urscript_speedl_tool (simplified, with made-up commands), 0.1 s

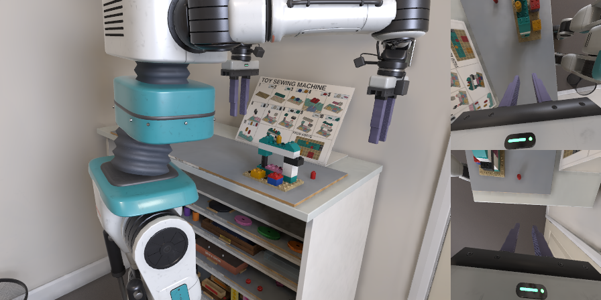R 426 225 877, -1 100 0, 75 0 66, 34. L 53 213 1092, 1 100 0, -72 1 -70, 34. Base. Camera 395, 1 30 95, 100 -5 0

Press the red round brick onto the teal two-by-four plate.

right: speedl(in_tool([0.142, -0.039, 0.070, 0.01, -0.09, -0.30]), a=5)
right: rq_move(186)
left: speedl(in_tool([-0.214, -0.014, -0.003, 0.00, 0.00, 0.00]), a=5)
left: rq_move(186)
set_base([0.000, 0.000, 0.00])
